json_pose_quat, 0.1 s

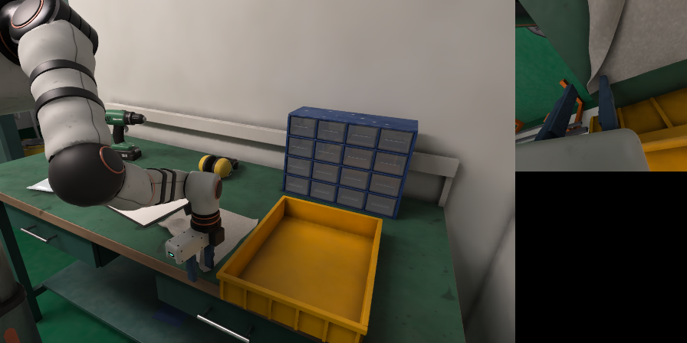R 209 -351 834, 0 0 -100, 99 -15 0, 44. Camera -260 -701 1329, 83 40 -39, 45 -89 4
{"arm": {"position": [0.209, -0.351, 0.834], "rotation": [0.000, 0.757, 0.653, 0.003], "gripper": 0.044}}

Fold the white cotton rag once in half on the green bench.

{"arm": {"rotation": [0.000, 0.757, 0.653, 0.002], "gripper": 0.034}}
